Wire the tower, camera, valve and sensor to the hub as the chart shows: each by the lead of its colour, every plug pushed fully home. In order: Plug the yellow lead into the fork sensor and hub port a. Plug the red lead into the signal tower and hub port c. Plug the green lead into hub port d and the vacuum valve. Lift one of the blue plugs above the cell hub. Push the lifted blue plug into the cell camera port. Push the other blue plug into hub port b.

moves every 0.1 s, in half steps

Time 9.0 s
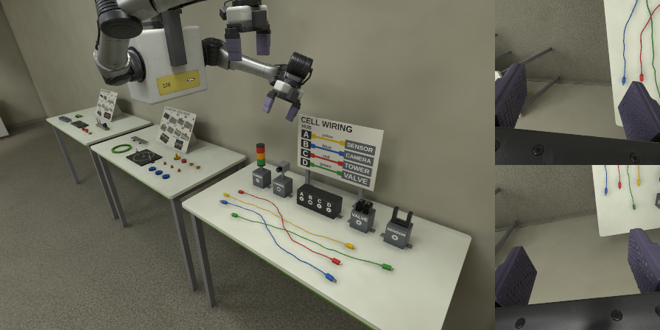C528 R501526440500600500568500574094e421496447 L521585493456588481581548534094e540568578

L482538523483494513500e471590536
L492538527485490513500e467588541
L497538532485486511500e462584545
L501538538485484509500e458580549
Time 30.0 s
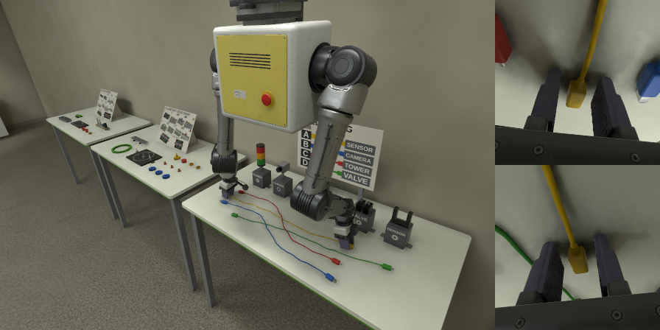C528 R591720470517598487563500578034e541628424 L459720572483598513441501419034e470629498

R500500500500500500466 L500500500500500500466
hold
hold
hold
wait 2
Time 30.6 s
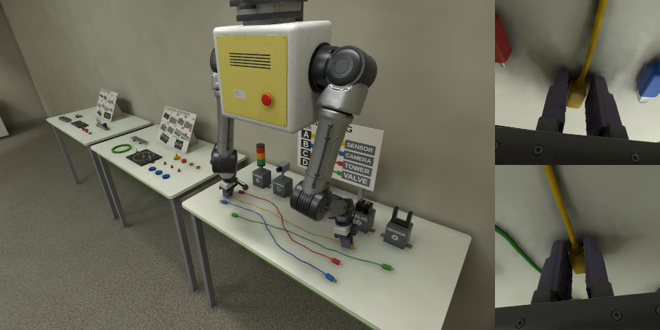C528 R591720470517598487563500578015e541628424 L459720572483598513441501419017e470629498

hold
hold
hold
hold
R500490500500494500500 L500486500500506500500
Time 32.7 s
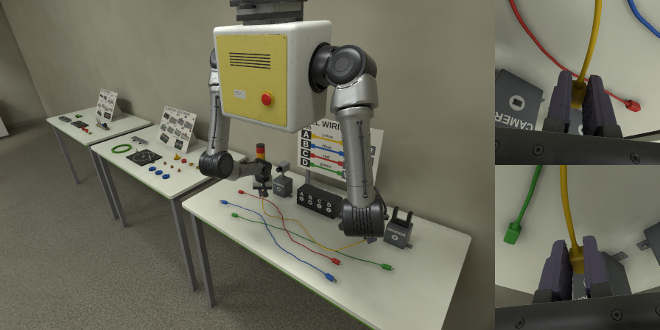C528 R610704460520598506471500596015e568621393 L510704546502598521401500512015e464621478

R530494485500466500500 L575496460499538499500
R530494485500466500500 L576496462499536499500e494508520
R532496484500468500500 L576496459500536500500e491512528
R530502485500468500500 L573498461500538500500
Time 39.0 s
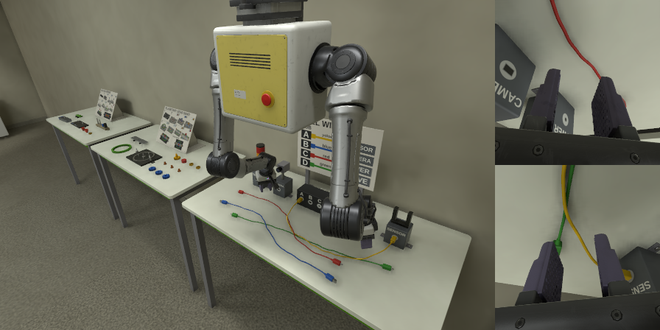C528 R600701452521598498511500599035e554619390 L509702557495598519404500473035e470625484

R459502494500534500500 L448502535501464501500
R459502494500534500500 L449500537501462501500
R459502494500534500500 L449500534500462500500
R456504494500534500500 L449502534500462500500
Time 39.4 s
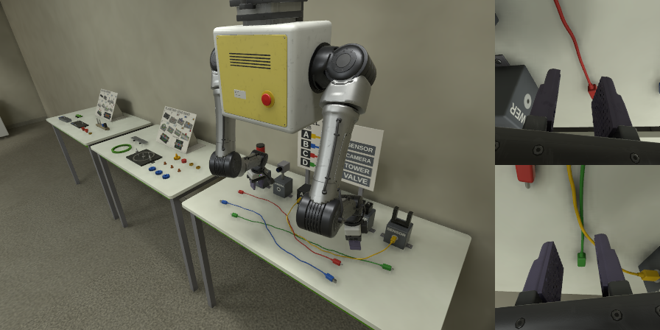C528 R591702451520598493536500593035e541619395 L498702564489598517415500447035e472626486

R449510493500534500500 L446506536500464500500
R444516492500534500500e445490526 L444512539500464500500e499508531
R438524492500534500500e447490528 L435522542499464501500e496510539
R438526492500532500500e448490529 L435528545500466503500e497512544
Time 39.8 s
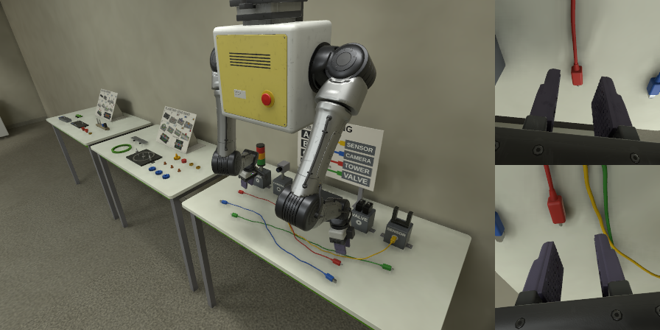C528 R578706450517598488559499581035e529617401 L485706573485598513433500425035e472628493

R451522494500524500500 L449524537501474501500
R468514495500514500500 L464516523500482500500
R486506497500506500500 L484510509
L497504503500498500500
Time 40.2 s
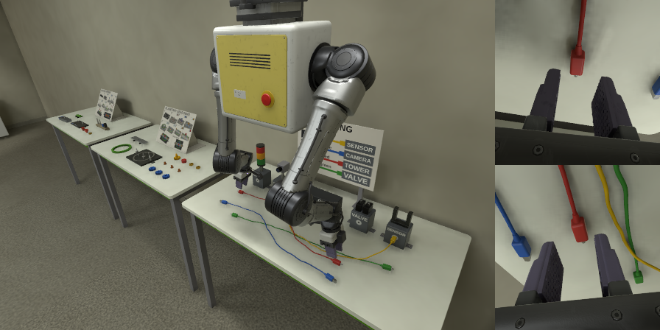C528 R572709449516598487567499575035e522615404 L478709578483598511442500418035e472630499

R500500500 L500500500
hold
hold
hold
R503508500 L501508499500496500500
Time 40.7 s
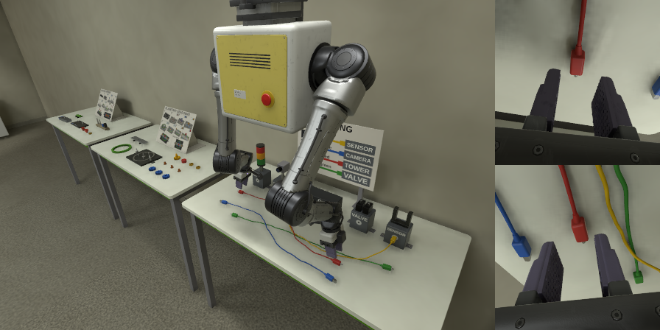C528 R572709449516598487566499575035e522615404 L478709578483598511443500418035e472630500

R503520500499498501500 L503520500500492500500
R504532502497496500500 L506532500500490500500
R503540503499496499500 L504540499501488501500
R500538500500498500500 L501538499501490501500
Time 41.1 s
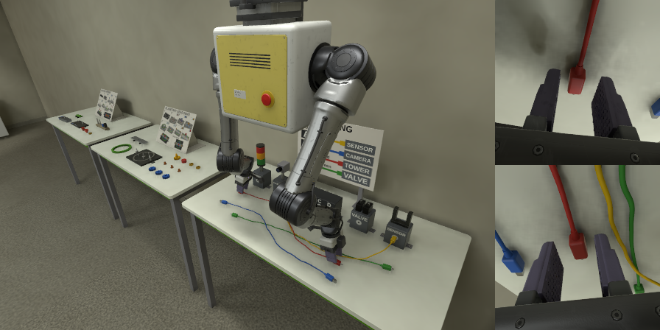C528 R573716449516598486565500576035e525618407 L479717578482598510450500414035e475630502

R501528499 L503528500
R500516500 L500516500
R499508501 L500508500
R500504500
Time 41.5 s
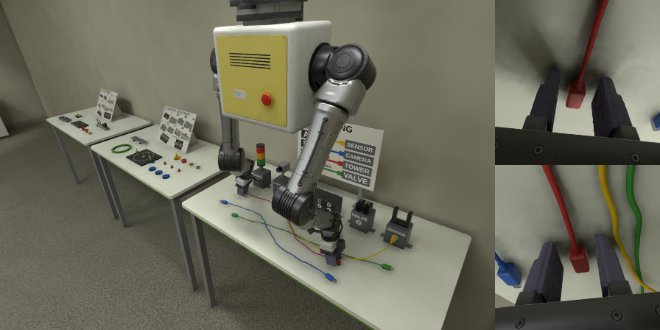C528 R573720449516598486565500576035e527619409 L479720578481598510450500413035e477631505

R501502501500498500500
R500500500
R499500499500500500465 L500500500500500500465
hold
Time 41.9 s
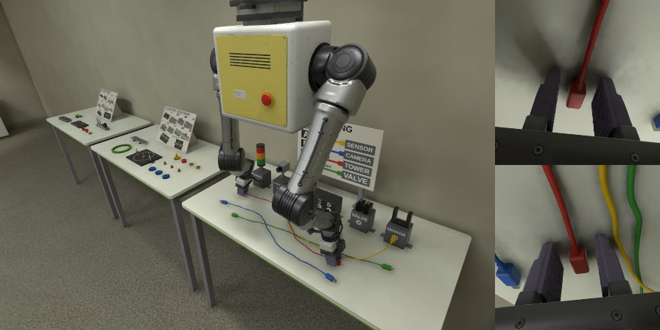C528 R573720449516598486564500577035e527619409 L479720578482598510450500413035e477631505

L500500500
hold
hold
hold
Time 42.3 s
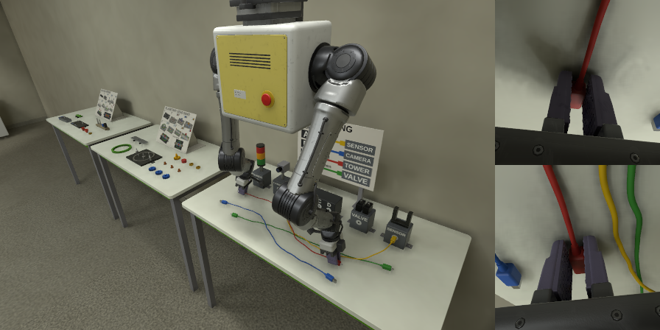C528 R573720449516598486564500577015e527619409 L479720578482598510450500413015e477631505

hold
hold
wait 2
R500488500500496500500 L500498500500506500500
R501474501500490500500 L500496500500514500500
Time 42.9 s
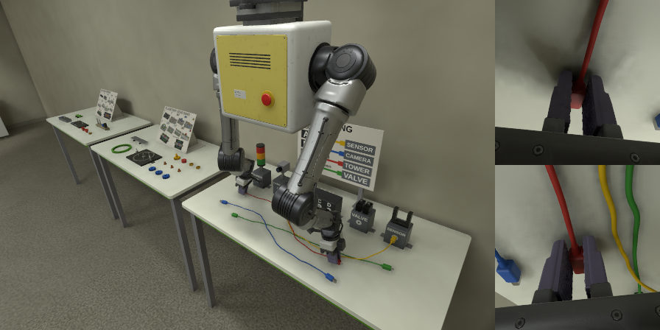C528 R573718449516598487562500578015e527619408 L479720578482598511448500415015e476631505

R500460503500482500500e501486466 L500492500500522500500
R500448506500474500500 L501488501500530500500
R497452514500470500500 L500486500500536500500
R495466527500468500500 L499486501501538499500
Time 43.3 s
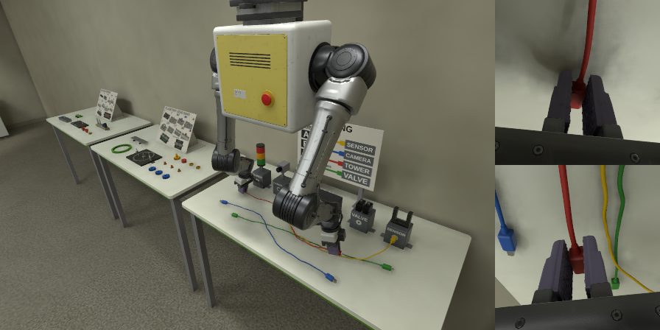C528 R572708451519598490546500589015e527616401 L479717578485598515429500430015e471630503

R494480544500468500500 L500486503501536499500
R493490551500468500500 L503486503499536499500
R493494554500468500500 L501486501500536500500
R490496553501468501500 L500486500500536500500
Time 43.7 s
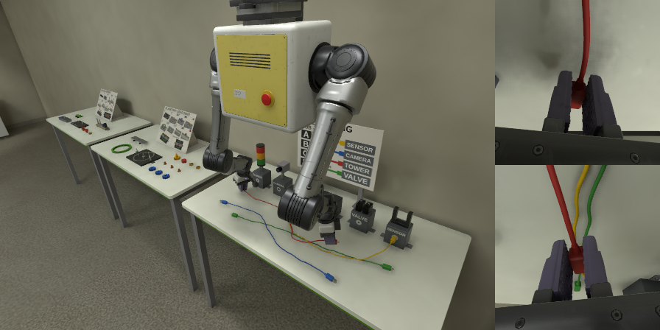C528 R571706463521598495522500598015e530617402 L479714578490598519412500452015e463629502

R491498555501468501500 L501488499500536500500
R491498555500468500500 L501486501500536500500
R491496555500468500500e528518518 L501486501500538500500e453490511
R490496553501468501500 L501486501499536499500
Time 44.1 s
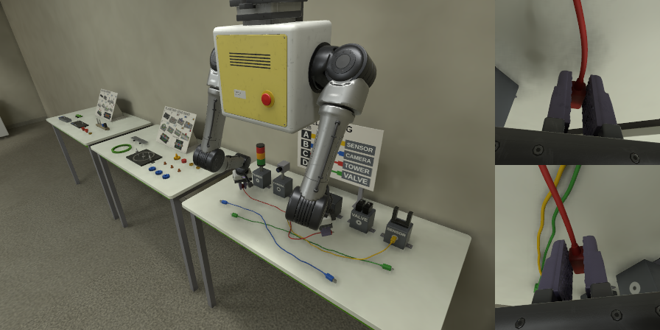C528 R569705475521598500497500600015e535621406 L480711578495598521402500479015e454627503

R490496553501468501500 L501486501499536499500
R491496555500470500500 L503486500500536500500
R491496555500470500500 L503486500500536500500
R491494555500468500500 L506484500500536500500
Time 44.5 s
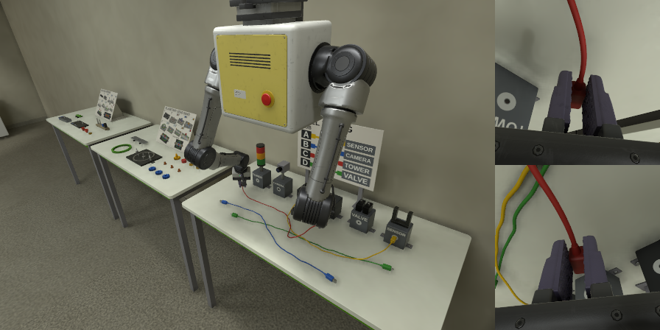C528 R567704487520598505474500596015e540625411 L481708578501598521400500507015e445624506

R490496553500468500500 L513480499500536500500
R490496553501468501500 L523480498500536500500
R490496553501468501500 L524488499500536500500
R490496553500468500500 L521498502499536499500
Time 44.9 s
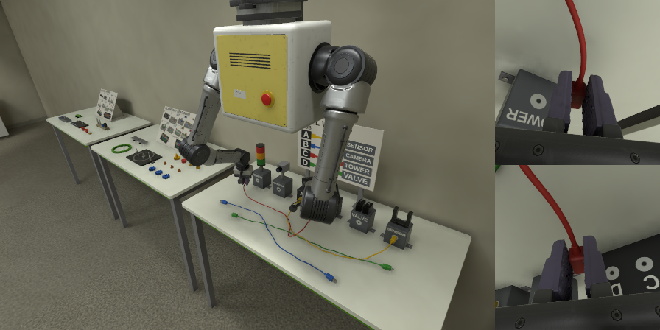C528 R565703498518598510451500587015e545628417 L485704578507598520406500534015e438621510

R490502553500468500500 L515510505499536499500
R490510553500470500500 L512518507500536500500
R491522549501470501500e534512542 L511522506500534500500
R494530544501472501500 L512520507500532500500
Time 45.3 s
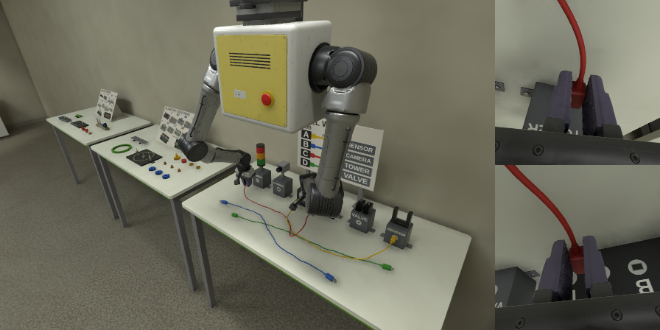C528 R563707510515598514432500573015e551630426 L488708579512598517418500558015e436620519

R503528535500480500500 L514516509500528500500
R506520530500488500500 L514512515500520500500
R508512520 L511506515
R507504510 L510502510
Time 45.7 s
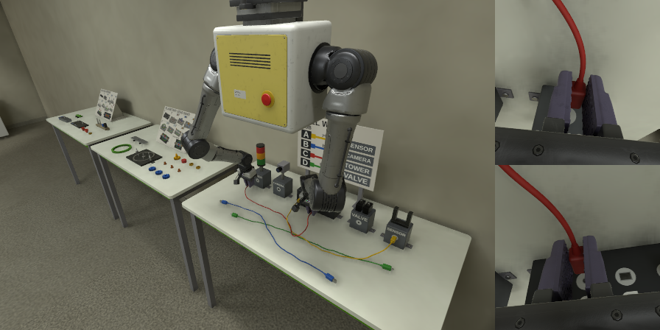C528 R564711516514598516426500567015e555631434 L491710582514598516426500567015e437621525

R503500503 L506500503
R501500501
L500500500
hold
L501500501
R505500506 L505500506500502500500
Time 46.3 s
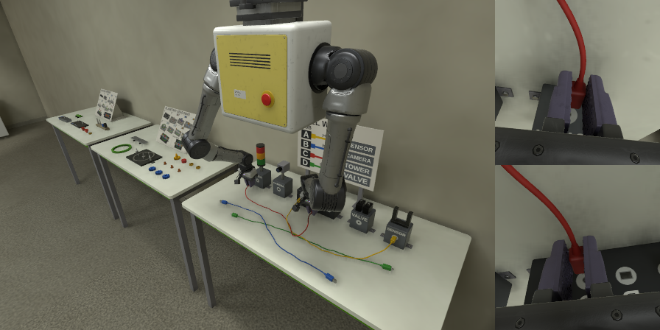C528 R564711516514598516426500567015e556631434 L491711583514598516426500567015e437621526

R512500513 L512500510
R515500516 L516500515
R514500515 L516500515499500499500
R511500512 L511500512
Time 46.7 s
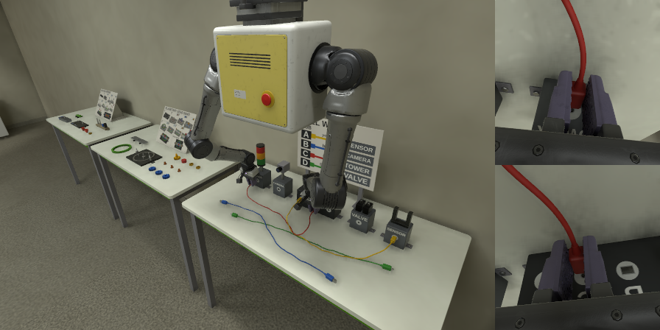C528 R567711519514598516426500567015e557631437 L494711585514598515426500568015e440622528

R508500509 L507500510
R507498507 L505500509
R507498507 L507498507
R511498512 L510498510
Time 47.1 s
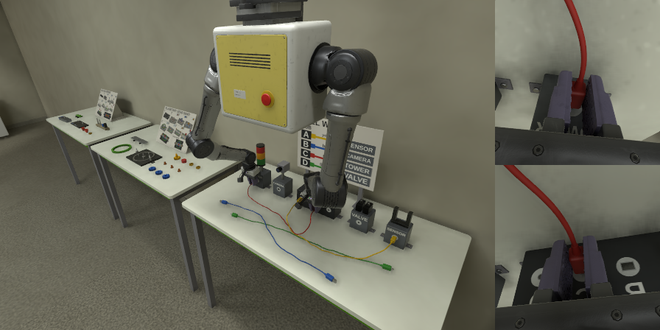C528 R568711520514598515426500567015e558631439 L496711587515598515426501568015e441622530

R514496515 L514496515
R518494519 L518494522
R523492525 L523494528
R526492528 L524492529
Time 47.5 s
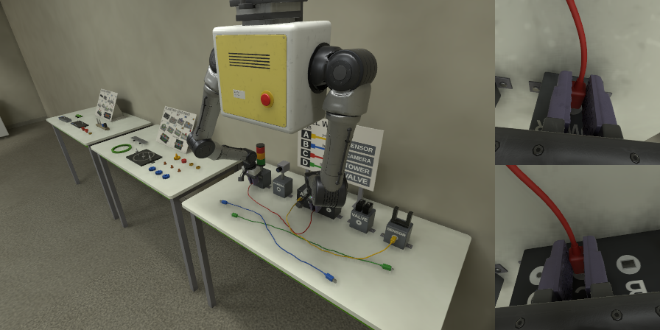C528 R569710521513598514426500567015e559631441 L496710587513598514426501568015e443623532

R529492531 L526492531
hold
L523492528
hold
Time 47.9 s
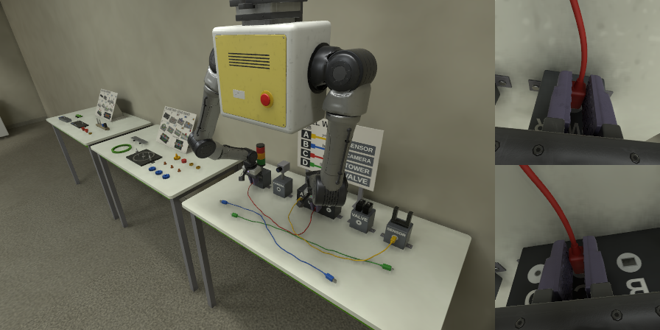C528 R570710522512598514426500567015e560631442 L497710588513598513426501568015e443623532

R525490526
hold
R516494518 L516494518
R503500503 L503500503
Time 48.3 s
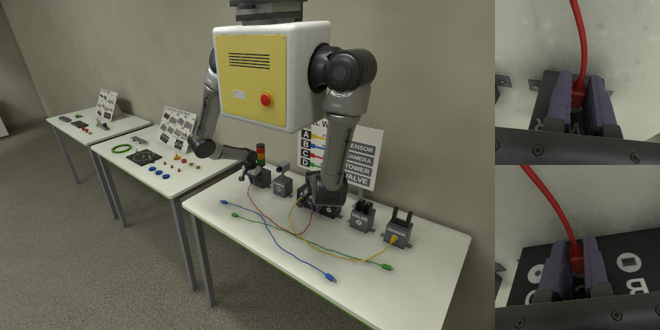C528 R570711522513598514426500567015e560631442 L497711588514598514426501568015e443623532

R497500497 L499502499
R497500497 L497502497
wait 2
R496500496500500500517 L497500497500500500517
hold
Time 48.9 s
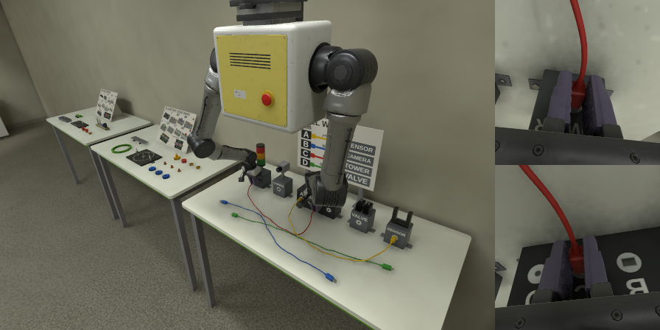C528 R570711522514598516426500567015e558631440 L497711588515598516426501568015e442622530

hold
hold
hold
hold
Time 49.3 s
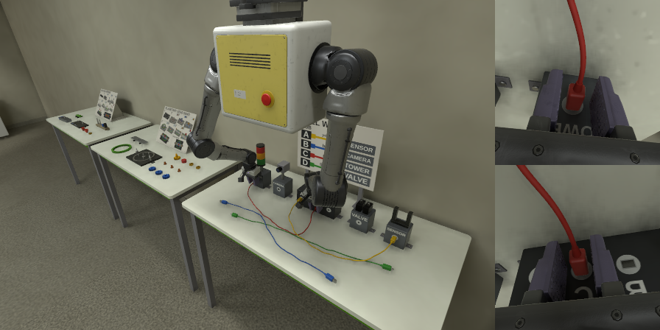C528 R569711521514598516426500567031e558631440 L496711587515598515426501568032e442622530

hold
hold
hold
hold
R500494500 L499490499
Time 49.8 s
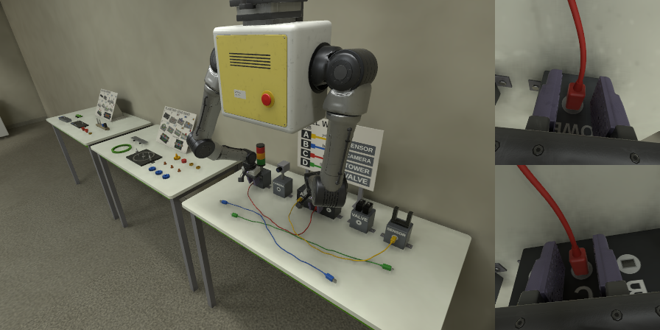C528 R569711521514598516426500567032e558631440 L496711588515598515426501568032e442622530

R499488499 L497482497
R499490499 L497488497e483490511
L499496499e481486526
R500500500500500500503 L499498501500500500503e482484531
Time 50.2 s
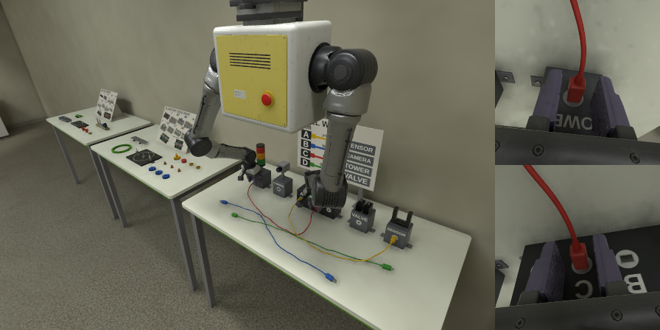C528 R569709521514598516426500567032e558631439 L496708587515598516426500568032e438620532

R496488496500502500500 L492484491500496500500e474484510
R491472487500504500500 L481466477500488500500e464484482
R485466473500510500500 L471464464499480501500
R484468460500518500500 L469474458500470500500
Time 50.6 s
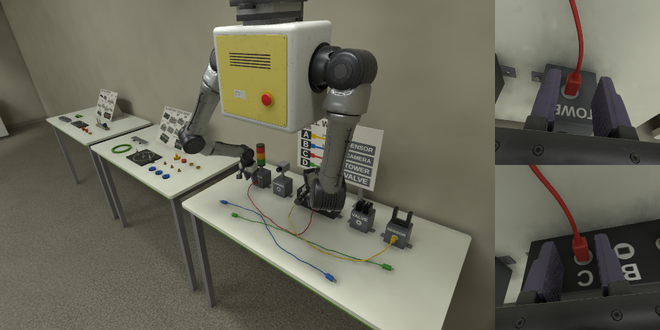C528 R567704518515598515429500570035e555631434 L492702583513598517421500561035e431617530

R497478453500524500500e479494454 L475486458500466500500
R515488445499528499500e487494454 L482496460500464500500
R532496443499528499500 L490502466500464500500
R540500440500528500500 L488504464500464500500
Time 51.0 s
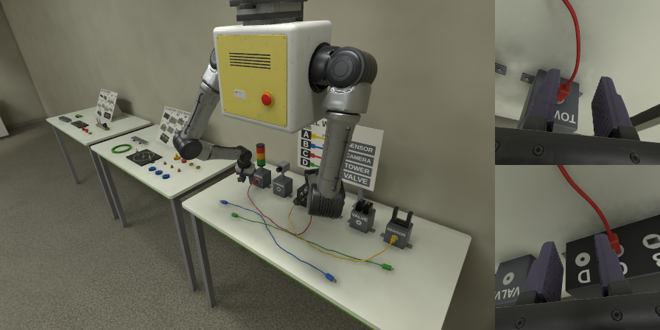C528 R570701507518598512444500583035e552630424 L488701574509598519407501537035e431618516

R544502439500530500500 L487502463500464500500
R546502438500530500500 L488500464501464501500
R544502439500530500500 L488502464501464501500
R544502439500530500500 L488502464500464500500
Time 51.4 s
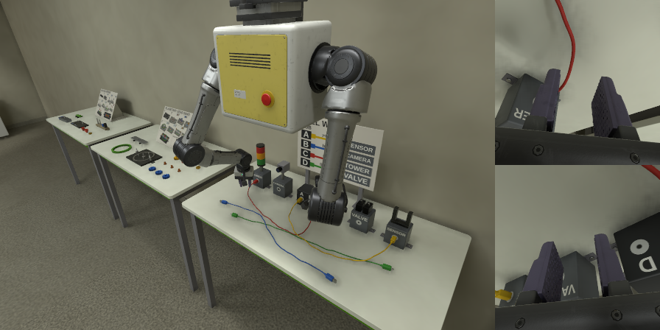C528 R579701493519598508464500593035e550628415 L485701566503598521401500511035e435619503

R544502439499528499500 L487502463499464501500
R544502439499528499500e504490466 L487502463500464500500
R544502439500530500500 L490502463500464500500
R544500439500530500500 L489502461500464500500
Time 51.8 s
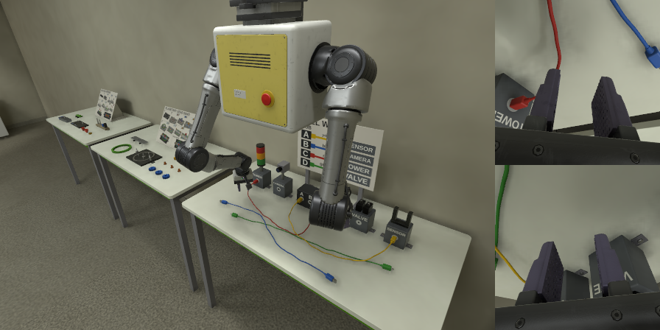C528 R589701479521598503486500599035e551626408 L482701558497598520402500483035e441618490

R543502441500530500500 L488502464501464501500
R544502439500528500500 L486502464501464501500
R546500438500528500500 L489502461500464500500
R544500439499530499500 L490502463500464500500
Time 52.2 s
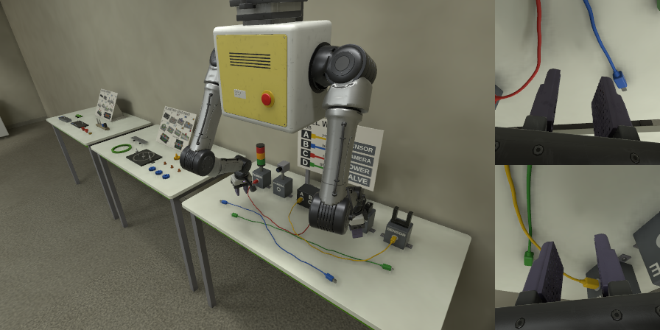C528 R599701466521598499508500600035e550624402 L479702550491598519410500456035e448617479

R543504441499530499500e506494480 L488500464500464500500
R543506441500528500500 L487502463499464501500
R544508439500528500500 L486508456499464501500e515488469
R543514441500528500500 L486514450500464500500e491484478
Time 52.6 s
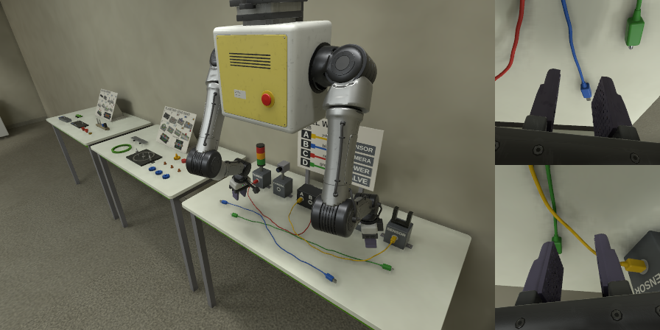C528 R609703452520598494530500595035e552623398 L477702541486598515426500433035e455615470

R539522445500528500500 L479520443500466500500e481482482
R537526449500524500500 L479526437500466500500e479482484
R530520461500520500500 L485524446500472500500e479486492
R519512474499512499500 L489516461500482500500e477490499
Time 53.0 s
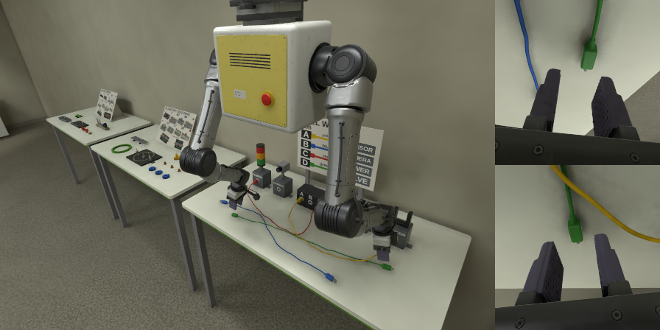C528 R616707441518598490548500588035e554623398 L473707529483598512444500417035e450611467

R509508486499506499500 L492508480500490500500e486494502
Le494498503
hold
hold
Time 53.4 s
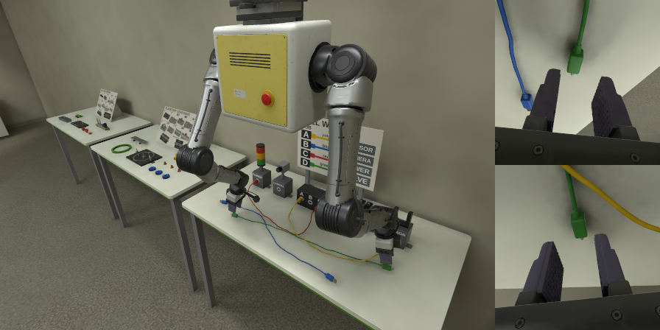C528 R618708439518598489550500587035e555623398 L472708526482598511448500414035e448610467

R499510501 L501510501
R498520504 L504522502
R498532507501502501500 L506534503
R497542506 L504540502
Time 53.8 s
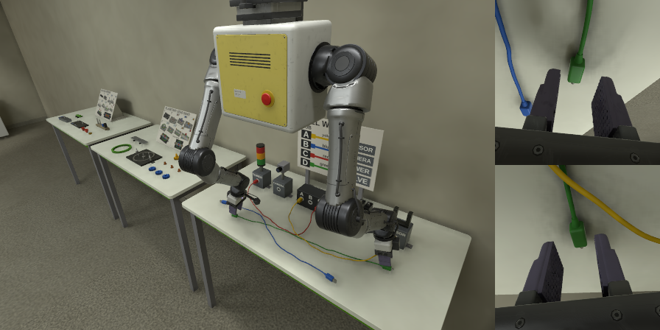C528 R617713440518598489550500586035e556624401 L472713526482598511448500415035e450613469

R498538504 L504536502500498500500
R497528503 L503528500
R499516501 L501518499
R500510500 L500510500
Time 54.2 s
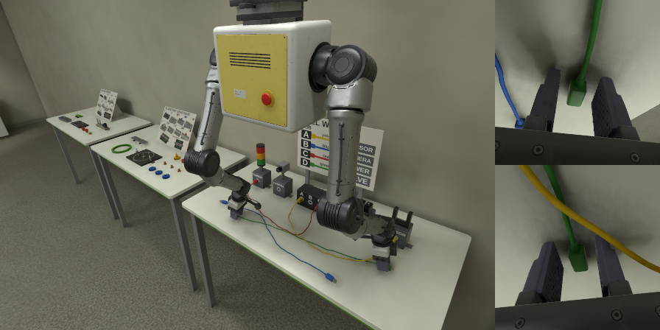C528 R617719441518598490551500586035e557625404 L473720526482598511449500414035e453615472

hold
hold
R500500500500500500465 L499500499500500500465
hold
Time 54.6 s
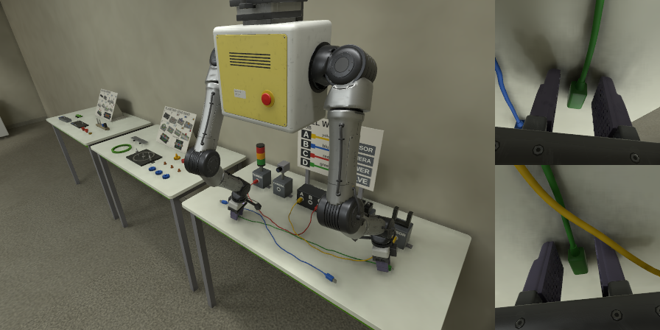C528 R617720441518598490551500586035e557626405 L473720527482598511449500414035e453616473

hold
hold
hold
hold
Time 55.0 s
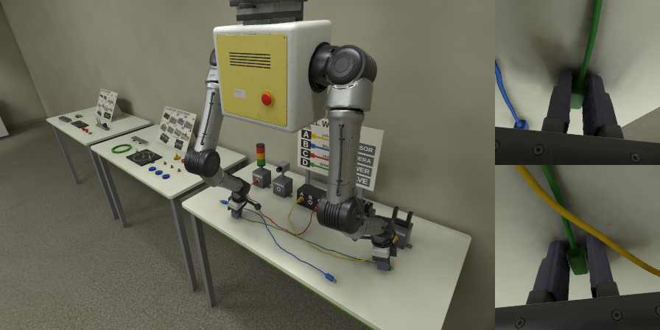C528 R617720441518598490551500586017e557626405 L473720526482598511449500414016e453616473

hold
hold
hold
hold
R500492500500496500500 L501486501500506500500
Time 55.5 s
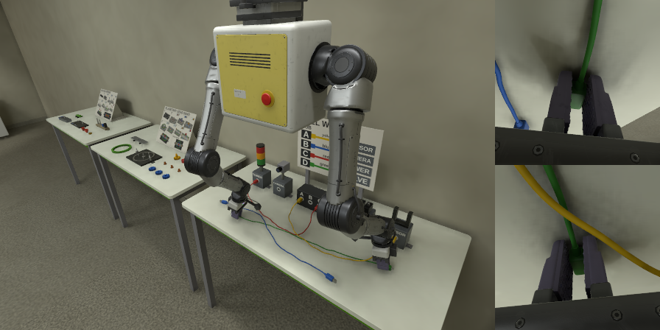C528 R617720441518598490550500586015e557626405 L473720526482598511448500414015e453616473

R500482500500492500500 L503470500500514500500e475488491
R500468497500484500500 L504452499500522500500e462478486
R500456500500478500500 L511442498500530500500e461474485
R498454504500474500500 L534454493500534500500e476482489
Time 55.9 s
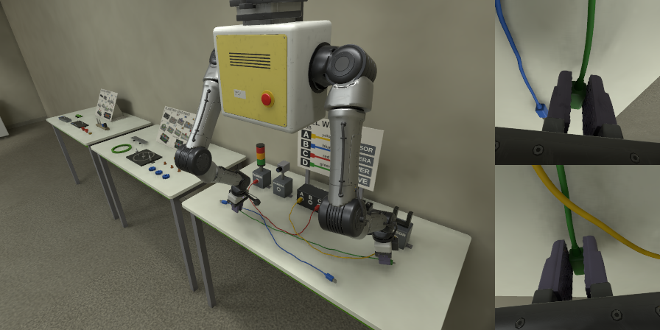C528 R617712441519598492538500592015e557623399 L475709526484598514433500426015e446611470

R495460513500472500500 L556474489500536500500e494496497
R491472520500470500500 L571486485500536500500e508506503
R486484526500472500500 L578494484500536500500
R483490532500472500500 L583496483500536500500
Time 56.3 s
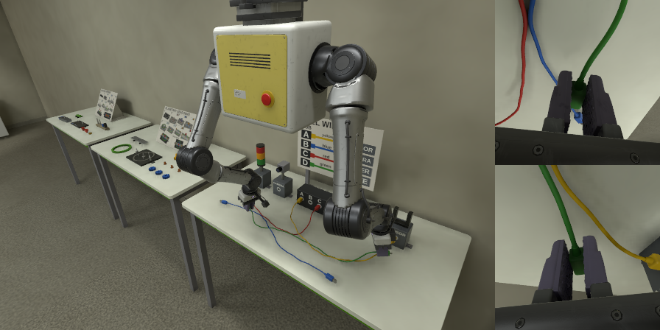C528 R614706446521598496517500599015e558621393 L491706523488598518415500447015e447612470

R482494533500470500500 L583496483499536499500
R482496533501470501500 L583498483499536499500
R483496535501472501500 L581498481500536500500
R483496535500472500500e520500498 L583496483500536500500e523520519
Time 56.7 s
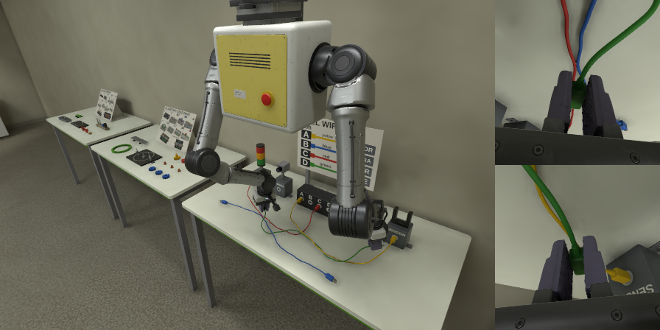C528 R610705453521598501495500600015e561621393 L509705518494598520404500472015e453615472

R482496533500470500500 L581496481500536500500
R480496535500470500500 L580496483500538500500
R479496533500472500500 L583496480499538499500
R480494535500472500500 L583496483499536499500
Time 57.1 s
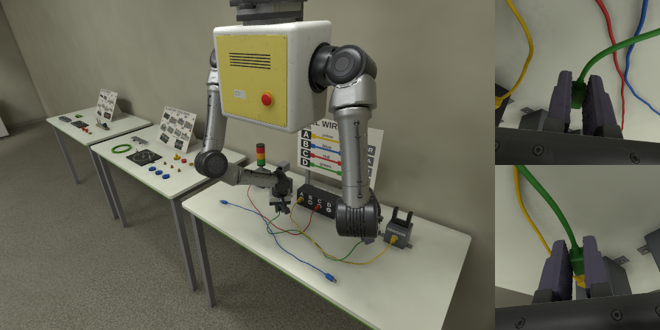C528 R606704461520598505473500596015e564621393 L527705514500598521400500501015e460620476

R482494533501470501500 L581498481500536500500
R482496533501470501500 L583496480500536500500
R482496533500470500500 L581496481499536499500e544518530
R482496536500472500500 L581496484499536499500e546518531
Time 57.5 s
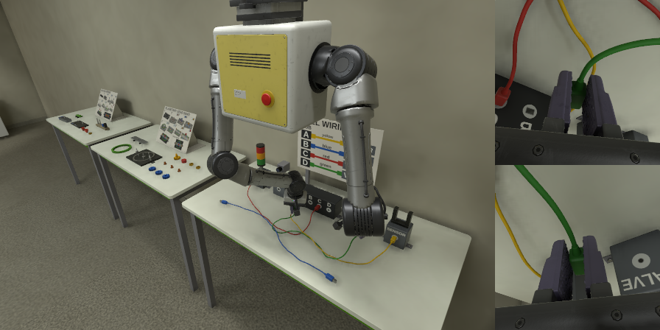C528 R602703468518598510451500587015e568622394 L545704510506598520404500528015e469624481

R480500535500472500500 L581496484500536500500e550518533
R483508535500472500500 L583498480500536500500e549520547
R486516535500472500500 L578502481499536499500e551518551
R492526538501474501500 L571516488497534500500e556512546
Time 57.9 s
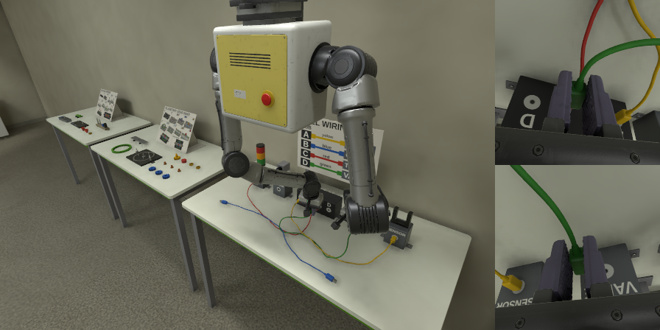C528 R599706476516598514434500575015e572623398 L563704506511598518415500553015e481628490

R498530532500478503500 L563528491497532500500e558510550
R505524528500484500500 L551532499500526500500e551508554
R506514524500490500500 L535528511500518500500e541504544
R505506514 L521518511
